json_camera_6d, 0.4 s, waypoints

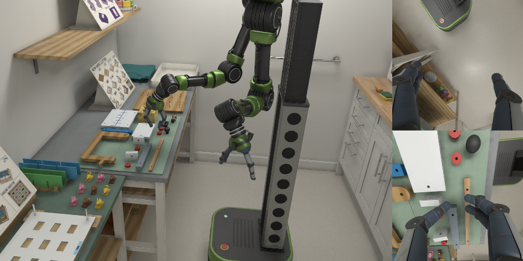R -207 -30 1870, -4 89 45, 100 7 -5, 25, tips 0 -22 146, 12 21 147, -12 21 147. L 161 145 1432, -2 86 51, 71 37 -59, 126, tips 0 75 145, 12 -74 147, -12 -74 147. Base. Camera 949, 3 -89 -46
{"right": {"position": [-0.207, -0.030, 1.870], "rotation": [0.076, -0.449, 0.890, 0.996, 0.073, -0.048], "gripper": 0.025, "thumb": [0.000, -0.022, 0.146], "index": [0.012, 0.021, 0.147], "middle": [-0.012, 0.021, 0.147]}, "left": {"position": [0.161, 0.145, 1.432], "rotation": [0.700, -0.354, 0.620, 0.714, 0.371, -0.594], "gripper": 0.126, "thumb": [0.000, 0.075, 0.145], "index": [0.012, -0.074, 0.147], "middle": [-0.012, -0.074, 0.147]}, "base": [0.000, 0.000, 0.000]}

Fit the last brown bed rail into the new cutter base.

{"right": {"position": [-0.182, 0.033, 1.854], "rotation": [0.096, -0.452, 0.887, 0.995, 0.062, -0.076], "gripper": 0.025, "thumb": [0.000, -0.021, 0.146], "index": [0.012, 0.021, 0.147], "middle": [-0.012, 0.021, 0.147]}, "left": {"position": [0.161, 0.145, 1.432], "rotation": [0.700, -0.354, 0.621, 0.714, 0.371, -0.594], "gripper": 0.126, "thumb": [0.000, 0.075, 0.145], "index": [0.012, -0.074, 0.147], "middle": [-0.012, -0.074, 0.147]}, "base": [0.000, 0.000, 0.000]}
